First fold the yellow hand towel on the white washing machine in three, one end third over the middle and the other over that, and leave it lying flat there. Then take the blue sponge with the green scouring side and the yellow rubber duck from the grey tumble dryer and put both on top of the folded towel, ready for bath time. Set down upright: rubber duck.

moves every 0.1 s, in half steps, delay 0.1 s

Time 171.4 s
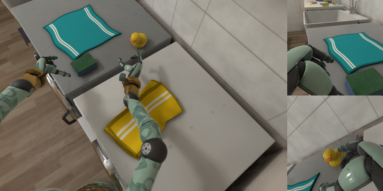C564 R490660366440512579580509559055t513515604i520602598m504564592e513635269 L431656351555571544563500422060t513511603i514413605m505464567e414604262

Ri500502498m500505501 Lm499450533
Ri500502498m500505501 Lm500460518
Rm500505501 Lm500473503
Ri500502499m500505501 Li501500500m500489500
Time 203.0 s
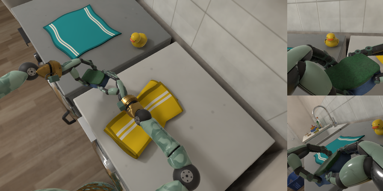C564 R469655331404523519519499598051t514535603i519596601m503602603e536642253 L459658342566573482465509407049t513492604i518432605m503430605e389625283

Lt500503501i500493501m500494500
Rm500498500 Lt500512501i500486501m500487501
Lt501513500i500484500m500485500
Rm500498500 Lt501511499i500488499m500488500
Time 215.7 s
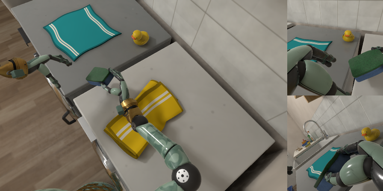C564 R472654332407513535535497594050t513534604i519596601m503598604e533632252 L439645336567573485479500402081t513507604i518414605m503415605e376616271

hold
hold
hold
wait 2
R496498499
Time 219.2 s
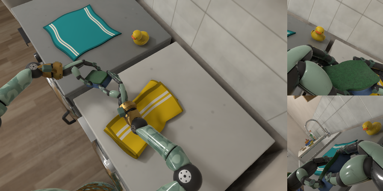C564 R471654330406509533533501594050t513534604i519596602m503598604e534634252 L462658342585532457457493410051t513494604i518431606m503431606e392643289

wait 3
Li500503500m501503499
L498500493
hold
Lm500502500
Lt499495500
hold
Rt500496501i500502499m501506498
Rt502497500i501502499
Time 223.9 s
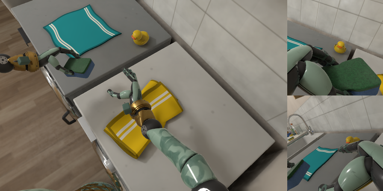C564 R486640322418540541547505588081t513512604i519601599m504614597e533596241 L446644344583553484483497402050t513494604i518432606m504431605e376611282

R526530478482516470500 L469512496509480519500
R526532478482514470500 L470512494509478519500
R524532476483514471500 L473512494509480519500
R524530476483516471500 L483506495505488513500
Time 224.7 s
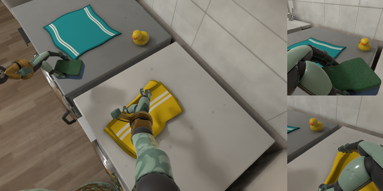C564 R498656313454580540567502574081t513512604i519601598m504614597e504579243 L438648344574567503500504400050t513494604i518432606m504431605e376601277

R523532478483514471500
R523532478483514471500
R522530479483514474500
R514516488489508485500
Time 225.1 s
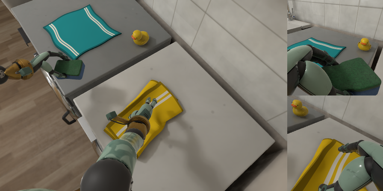C564 R503662309474591533574496567081t513512604i519601598m504614597e490579247 L438648344574567503500504400050t513494604i518432606m504431605e376601277

R505506494497502494500i500502498
hold
R503500497
hold
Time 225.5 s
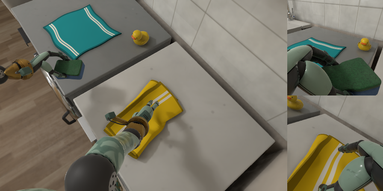C564 R505664308479593531575495566081t513512604i519601599m504614597e484581249 L438648344574567502500504400050t513494604i518432606m504431605e376601277

hold
hold
R501500499 L503498500
hold
L503500497
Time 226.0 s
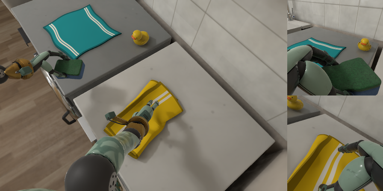C564 R505664308479593531575495566081t513512604i519601599m504614597e484581249 L438648345574567502500504400050t513494604i518432606m504431605e376601277

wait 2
Rt500499500i500502499
Rt500495501i500498501m500497502
Rt500487501i499493503m500488505
Rt500481500i499489505m500483507
Rt500483499i499491504m500480506
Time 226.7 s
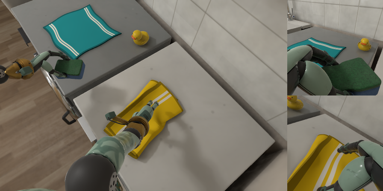C564 R505664308479593531575495566081t512501605i519595601m504604602e484581249 L438648345574567502500504400050t513494604i518432606m504431605e376601277

Rt500488499m500485504
Rm500491501
hold
hold
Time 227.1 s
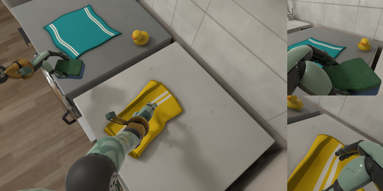C564 R505664308479593531575495566081t512490603i518590604m504589605e484581249 L438648345574567502500504400050t513494604i518432606m504431605e376601277

R507526498
R510550498
R510548498
R507534498
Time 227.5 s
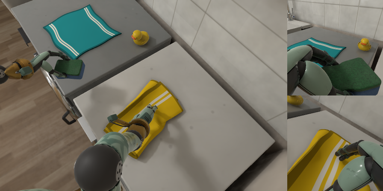C564 R506670308479593531575495566081t512490603i518590604m504589605e486584253 L438648345574567503500504400050t513494604i518432606m504431605e376601278

R504518498
hold
R501500496
hold
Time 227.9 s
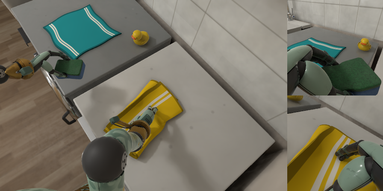C564 R507674308479593531575495566081t513489603i518590604m504589605e488587257 L439648345574567503500504400050t513494604i518432606m504431605e376601277

hold
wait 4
R503502497
R503504497
R501506499
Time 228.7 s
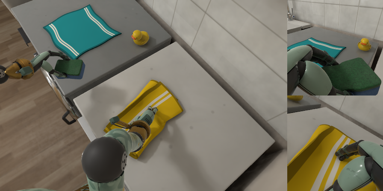C564 R507674308479593531575495566081t513489603i518590604m504589605e488587257 L438648345574567502500504400050t513494604i518432606m504431605e376601277

R501506499
R501506499
R501506499
Rm499501500
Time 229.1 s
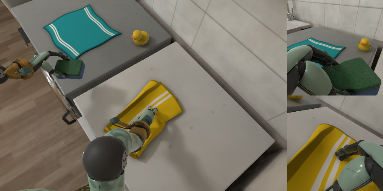C564 R507675308479593532575495566081t513489603i518590604m504589605e488588258 L438648345574567503500504400050t513494604i518432606m504431605e376601278

Rm499501501
hold
Rm499501501
hold
Rt500501500
R504506501
R510506512500496500500
R517506526499492501500
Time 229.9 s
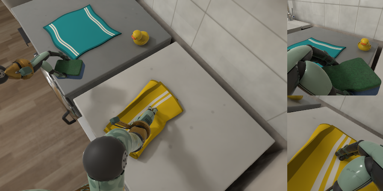C564 R507675309479593531575495566081t513488603i518590604m504590606e489588259 L438648344574567503500504400050t513494604i518432606m504431605e377601278

R521506533499490501500t499503501m499501499
R523506537500488500500
R524506541500486500500t499504501
R526506543500486500500
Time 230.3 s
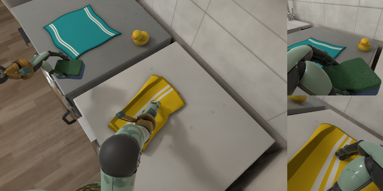C564 R511675317476593529569495572081t513488602i518590604m503589605e498591260 L438648345574567502500504400050t513494604i518432606m504431605e377601278

R527506544501486501500t499505501
R527506544501486501500t499505501
R529506545500486500500t498506501
R529506545500486500500m499501501
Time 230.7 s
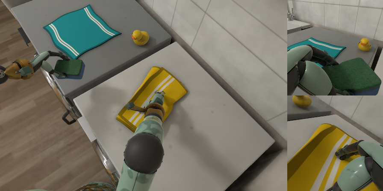C564 R516675327473592527561495579081t514490603i518590604m503590605e509596262 L438648344574567503500504400050t513494604i518432606m504431605e377601278

R527506544500486500500
R527508541500486500500t498503500
R524508539500488500500t498503500
R523506534500490500500t497502499m499500500
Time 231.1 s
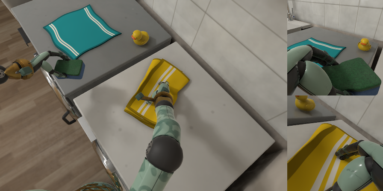C564 R522675336470593524553495585081t514493603i518590604m503590605e519605262 L438648344574567503500504400050t513494604i518432606m504431605e377601278

R521508530500490500500
R518508525501492501500t497501500
Rt498502501
hold
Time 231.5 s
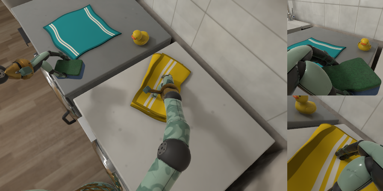C564 R525675342469592522547495588081t513493603i518590604m503590605e522612263 L438648345574567503500504400050t513494604i518432606m504431605e377601278

hold
hold
Rt498502500
Rm500500501
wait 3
Rt497502500
hold
Rm499501500
Rt497503501
hold
hold
Rt497502500
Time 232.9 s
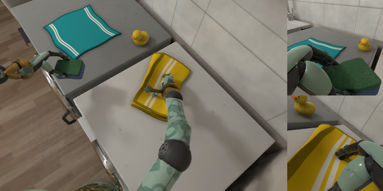C564 R525675343469592523548495588081t513493603i518590604m504590606e523612263 L438648344574567503500504400050t513494604i518432606m504431605e377601278

Rm499500499
hold
Rt498502500
hold
Rm498500501
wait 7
Rm499499500
R501488496500500500500
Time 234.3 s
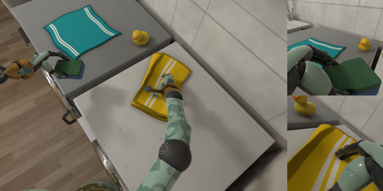C564 R525675343469592522547495588081t513492603i518590604m503590605e523612263 L438648345574567503500504400050t513494604i518432606m504431605e377601278

R501464493503502503500m499499501
R497456486508506510500
R492462473514512518500t501498501m501500500
R489472465517516523500t502497500
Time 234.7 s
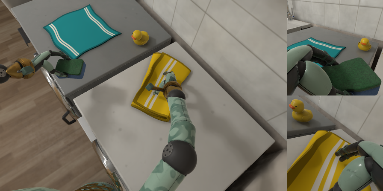C564 R525667341463588529552494585081t511494603i518590604m502589606e524605258 L439648345574567502500504400050t513494604i518432606m504431605e376601277

R489480465517518523500t502496500
R490486469517518523500
R490492469517518523500
R490492469517518523500
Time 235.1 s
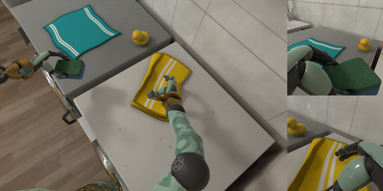C564 R523664335455578544563493577081t513490603i518590604m503589605e527601253 L439648344574567503500504400050t513494604i518432606m504431605e376601277

R490492469517518523500
R489492471518518522500
R489494474518522519500
R489496476513526515500
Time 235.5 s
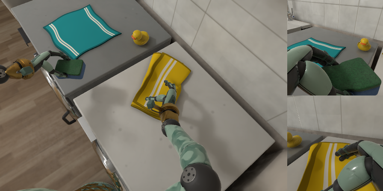C564 R521661329451560563577495564081t513490603i518590604m503589605e531600247 L439648345574567502500504400050t513494604i518432606m504431605e376601277

R489500479510528512500
R491502483509530508500
R491504486506534505500
R491504489503534503500
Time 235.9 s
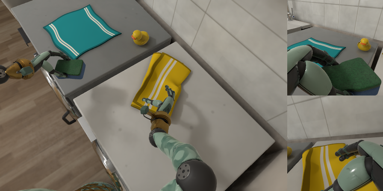C564 R520662326464553577590498544081t513490603i518590604m503589605e526598251 L439648345574567502500504400050t513494604i518432606m504431605e376601277

R492504490501534501500
R494506492500534500500
R494506495500534497500
R494508497498534496500
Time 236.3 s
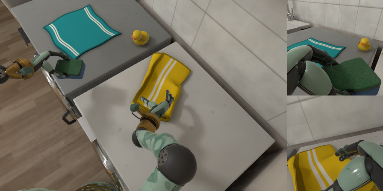C564 R519663325482552583597498522081t513490603i518590604m503589605e520597256 L439648345574567503500504400050t513494604i518432606m504431605e376601277

R496508499497534497500
R494508497497534497500
R494508497497534497500
R496508499497534497500
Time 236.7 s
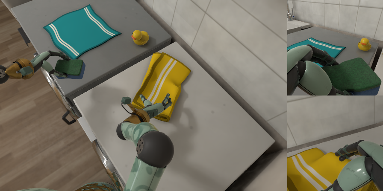C564 R519665325509554584600495493081t513490603i518590604m503589605e508600265 L439648345574567503500504400050t513494604i518432606m504431605e376601277

R497508497496534496500
R497510497496534496500
R497510497498534496500
R497506497500526497500
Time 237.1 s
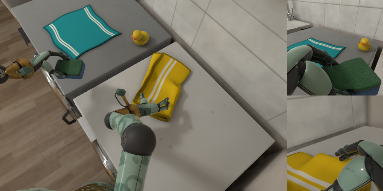C564 R519667325529556578595492471081t513490603i518590604m503589605e502603268 L439648345574567503500504400050t513494604i518432606m504431605e376601277

R500502497
hold
hold
hold
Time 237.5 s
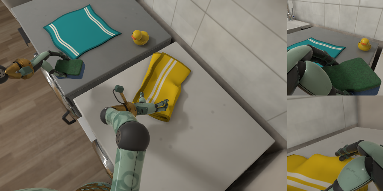C564 R519667325536555575592491463081t513490603i518590604m503589605e499606270 L438648345574567502500504400050t513494604i518432606m504431605e376601277

R501526493499500501500
R501550490
R501536493
R501512496
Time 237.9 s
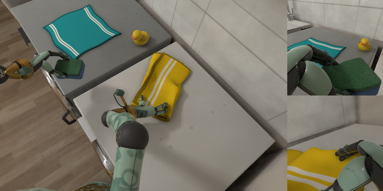C564 R519674324535556575592491463081t513490603i518590604m504589605e499611272 L438648345574567502500504400050t513494604i518432606m504431605e376601277

hold
Rt499500500
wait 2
R500504497t499499500
Rm498501500
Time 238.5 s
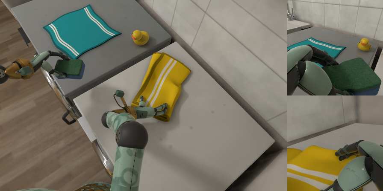C564 R518674324535556575592491463081t513490603i518590604m504589605e499611272 L438648345574567502500504400050t513494604i518432606m504431605e376601277

hold
R503504497
Rt498499499
hold
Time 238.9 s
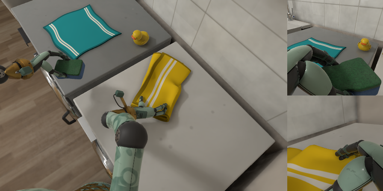C564 R518674324536556575592491463081t514490603i518590604m504590605e499611272 L438648345574567502500504400050t513494604i518432606m504431605e376601277

hold
Rt498499500m497500500
hold
hold
Rt498500499
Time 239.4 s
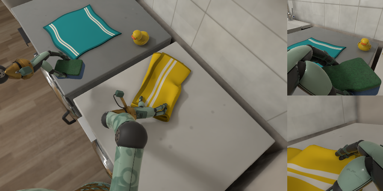C564 R518674324536556575592491463081t513489603i518590604m504589605e499611272 L438648345574567502500504400050t513494604i518432606m504431605e376601278

R503504500
R506504511
R511504524500496503500m497501500
R516504533500494503500t498501500
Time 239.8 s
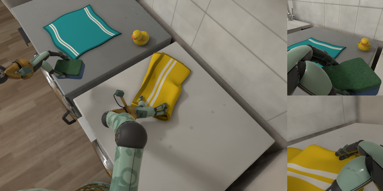C564 R519674325536556575592491463081t513489602i518590604m503590605e499612273 L438648345574567503500504400050t513494604i518432606m504431605e377601278

R516504539500494500500
R517504543500494500500t499503501
R516504545501494501500t499503501
R516504542501494501500t499504501m499499500
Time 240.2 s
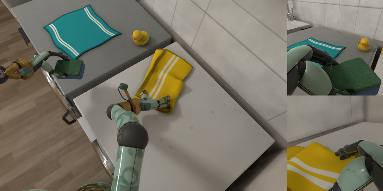C564 R522675335532556576594491467081t513491603i518590604m502591605e500616274 L438648344574567503500504400050t513494604i518432606m504431605e377601278

R516506539500492500500t499504501m499498501
R516506536m500497501
R514504529501496501500t498503500
R508504515501496501500
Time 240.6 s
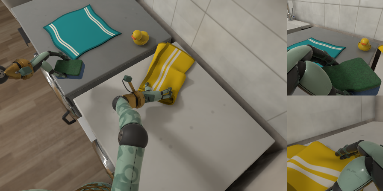C564 R524675342530556577595491470081t514494604i518590604m503591605e500620274 L438648344574567503500504400050t513494604i518432606m504431605e377601278

Rm499497501
hold
Rt497499499m499496501
Rt497500500
hold
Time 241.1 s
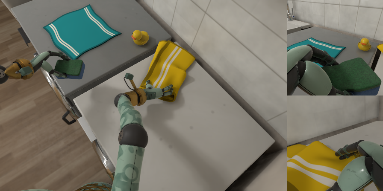C564 R525675345529556578595491472081t514494603i518590604m504590605e500622274 L438648345574567503500504400050t513494604i518432606m504431605e377601278

R501504499t497500500
hold
Rm499496501
hold
hold
hold
hold
hold
hold
Rm498497500
hold
hold
hold
hold
hold
hold
hold
hold
Rt498500500
hold
Rm499497501
hold
hold
hold
hold
hold
Rm498496501
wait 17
Rm499497500
hold
hold
Rt499500500
hold
hold
Rm499497501
hold
hold
hold
Rt498500499
hold
Rm498496501
Rt497500500
hold
hold
hold
hold
hold
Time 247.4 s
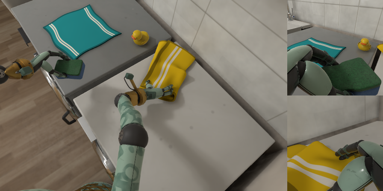C564 R525675345529556578595491472081t514494603i518590604m503590605e500622275 L438648345574567502500504400050t513494604i518432606m504431605e376601278

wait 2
Rm498497501
hold
R500504494
R493506480
R487506464499502501500t497500500
R482504448499504501500t496500500
R479504440500504503500
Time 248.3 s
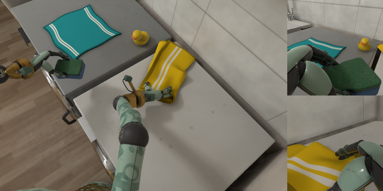C564 R523675340529556577595491471081t514494603i518590604m504589606e500617274 L438648345574567502500504400050t513494604i518432606m504431605e376601277

R477504436500504503500
R479506434499506501500m497498500
R477506433499506501500
R477506433499506501500m497499499
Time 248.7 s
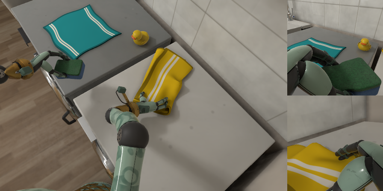C564 R519675329531556577594491468081t514494603i518590604m504588606e499612273 L438648345574567502500504400050t513494604i518432606m504431605e376601277

R477506436t495500499
R479506440500504500500
R482504446499506501500m497500500
R485506454
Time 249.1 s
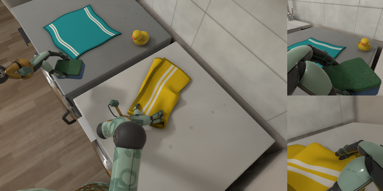C564 R513675314534556576593491465081t514494603i518590604m504589605e497609272 L438648345574567502500504400050t513494604i518432606m504431605e376601277

R492506473
R497504489m496500500
Rt494501500m496499501
hold
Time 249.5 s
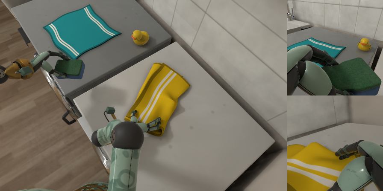C564 R512675310535556575593491464081t514494603i518590604m504590605e496608272 L438648345574567502500504400050t513494604i518432606m504431605e377601278

hold
hold
hold
hold
hold
hold
Rm496498500
hold
hold
hold
hold
hold
hold
hold
hold
Rt494500499
hold
hold
hold
Rt494501500
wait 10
Rt495500500m497497501
hold
hold
hold
Rm497498500
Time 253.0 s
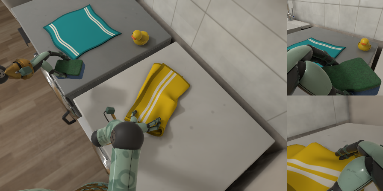C564 R512675310535556575593491464081t514494603i518590604m503590606e496608272 L438648345574567502500504400050t513494604i518432606m504431605e377601278

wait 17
Rm497498500
hold
hold
hold
hold
hold
hold
hold
hold
hold
hold
hold
hold
Rm497498501
hold
hold
hold
R503506497t496500499
hold
hold
hold
R503506497501500501500t495500500m497498500
hold
hold
R500506497499506501500m497499500
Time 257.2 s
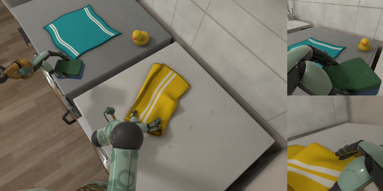C564 R512675310535556575593491464081t514494603i518590604m503589605e496608272 L438648345574567502500504400050t513494604i518432606m504431605e377601278

R497506497499512501500
R497504497500516503500
R497506497500518503500
R497506497500522500500
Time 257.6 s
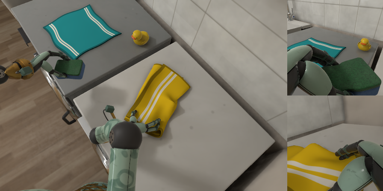C564 R511675309540556573590491457081t513494603i518590604m503589605e495609272 L438648344574567503500504400050t513494604i518432606m504431605e377601278

R496506496500522500500
R496506496499522501500m497499500
R497504497499522501500
R498506496501522501500
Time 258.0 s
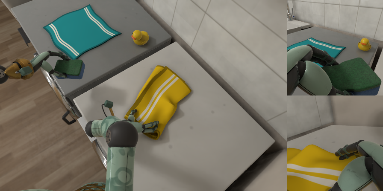C564 R510675309551556565582491444081t513494603i518590604m504589605e493612273 L438648345574567503500504400050t513494604i518432606m504431605e377601278

R498506496501520501500
R498504496499518501500
R498506496499516501500t497500500m497500501
R500506497
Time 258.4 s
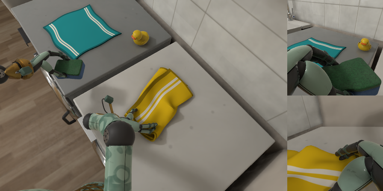C564 R510675308561556556572491432081t512494603i518590604m503589605e491616274 L438648345574567503500504400050t513494604i518432606m504431605e377601278

R501506499500504500500
hold
R503506497t498500499
R503506497500502503500
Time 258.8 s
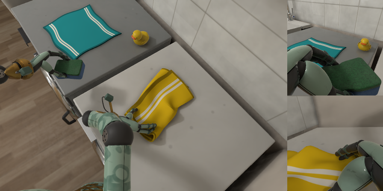C564 R510675308562556555570491430081t513494603i518590604m504589606e491616274 L438648345574567503500504400050t513494604i518432606m504431605e377601278

Rm496501499
hold
R503504497
hold
hold
hold
hold
hold
hold
hold
hold
hold
hold
hold
hold
hold
hold
hold
hold
hold
Rm496501500
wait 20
Rm495500500
hold
hold
hold
R500506494500500500500
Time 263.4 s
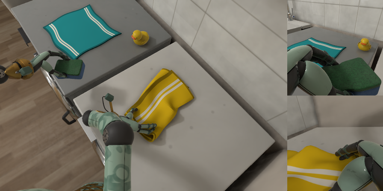C564 R510675308562556555570491429081t513494602i518590604m503590605e491616274 L438648345574567502500504400050t513494604i518432606m504431605e377601278

R489504485500494500500
R480504474500490503500
R473504467500486503500m496500501
R470504465501486501500m497500501
